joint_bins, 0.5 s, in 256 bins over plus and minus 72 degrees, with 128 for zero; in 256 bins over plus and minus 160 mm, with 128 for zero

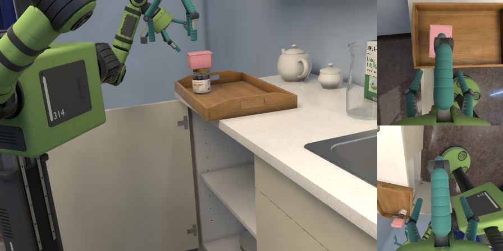R joints 126 -5 -77 57 117 -115 72, 408 66 677, 0 0 -100, 0 -100 0, 102. L joints -58 50 127 109 80 -115 32, 117 639 591, 50 38 -78, 83 -45 31, 92. Torso joints 664. Camera 828 -730 775, -44 84 -31, 90 44 -8

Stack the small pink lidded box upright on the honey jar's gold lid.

128 128 128 128 128 128 128 255 125 127 129 128 130 130 128 231 128
